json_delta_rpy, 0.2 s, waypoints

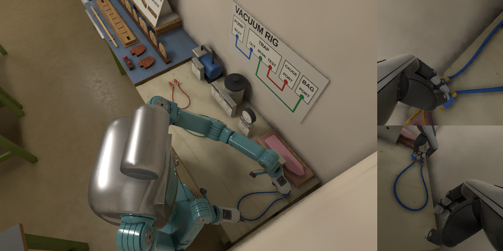R 396 -126 103, 7 0 -100, 100 0 7, 34, tips 15 23 124, 21 71 125, 4 71 125. L 632 27 37, 16 13 -98, -65 76 0, 0, tips 15 -44 123, 21 -56 125, 4 -55 124. Base. Camera 301 -294 1179, -9 49 -87, 100 7 -6

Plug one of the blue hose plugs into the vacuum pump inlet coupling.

{"right": {"position": {"x": 0.0, "y": -0.1, "z": -0.1}, "thumb": {"thumb_x": 0.0, "thumb_y": -0.3, "thumb_z": 0.3}, "index": {"index_x": 0.0, "index_y": 0.2, "index_z": 0.0}, "middle": {"middle_x": 0.0, "middle_y": -0.3, "middle_z": 0.2}}, "left": {"position": {"x": 0.2, "y": 1.4, "z": -0.2}, "rotation": {"roll": -2.4, "pitch": 2.6, "yaw": 2.4}, "grip": 0.29, "thumb": {"thumb_x": -0.3, "thumb_y": 18.4, "thumb_z": 1.6}, "index": {"index_x": 0.0, "index_y": -13.0, "index_z": 1.0}, "middle": {"middle_x": 0.0, "middle_y": -14.0, "middle_z": 1.0}}, "base": {"forward": 0.1, "left": 0.0, "turn_left": 0.0}}
